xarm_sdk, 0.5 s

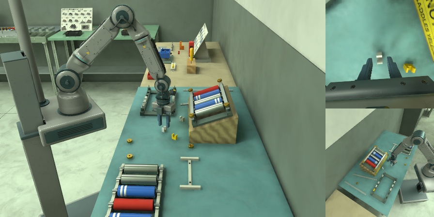R 443 -211 893, 0 0 -100, 50 -87 0, 34. Base. Camera -189 -1313 1637, 44 77 -46, 86 -51 -3
arm.set_servo_cartesian([442.7, -211.3, 893.1, 179.8, 0.0, 29.8])
arm.set_gripper_position(266)
base.move(0.0, 0.0, 0.0)

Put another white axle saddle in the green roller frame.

arm.set_servo_cartesian([442.0, -212.3, 870.6, 179.7, 0.0, 29.8])
base.move(0.1, 0.0, 0.0)
